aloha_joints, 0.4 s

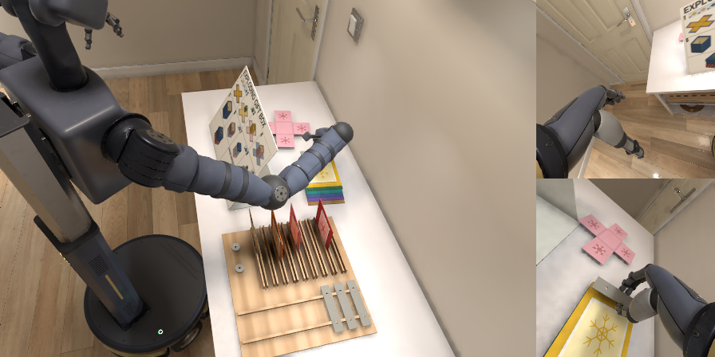R joints 48 33 -27 55 70 -70 -51, 662 -317 62, 1 1 -100, 67 74 1, 22, tips 15 28 124, 24 64 126, 6 65 126, -10 42 56, -22 42 51. L joints 61 124 -41 142 101 -58 30, 317 374 342, 0 0 -100, -100 0 0, 96, tips 15 12 123, 21 -106 124, 4 -106 125, -13 -107 122, -28 -104 102. Torso joints 720. Base. Camera -168 -729 1002, 50 38 -78, 66 -75 6
[1.058, 2.169, -0.709, 2.479, 1.770, -1.021, 0.523, 1.00, 0.015, 0.012, 0.123, 0.021, -0.106, 0.124, 0.004, -0.106, 0.125, -0.013, -0.107, 0.122, -0.028, -0.104, 0.102, 0.833, 0.568, -0.464, 0.969, 1.216, -1.227, -0.897, 0.23, 0.015, 0.028, 0.124, 0.024, 0.064, 0.126, 0.006, 0.065, 0.126, -0.010, 0.042, 0.056, -0.022, 0.042, 0.051, 0.720, 0.000, 0.000, 0.000]

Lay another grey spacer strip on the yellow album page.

[1.058, 2.169, -0.709, 2.478, 1.770, -1.021, 0.523, 1.00, 0.015, 0.012, 0.123, 0.021, -0.106, 0.124, 0.004, -0.106, 0.125, -0.013, -0.107, 0.122, -0.028, -0.104, 0.102, 0.832, 0.561, -0.465, 0.959, 1.214, -1.217, -0.904, 0.07, 0.016, 0.036, 0.122, 0.023, 0.060, 0.124, 0.006, 0.060, 0.124, -0.010, 0.043, 0.056, -0.021, 0.041, 0.052, 0.720, 0.000, 0.000, 0.000]
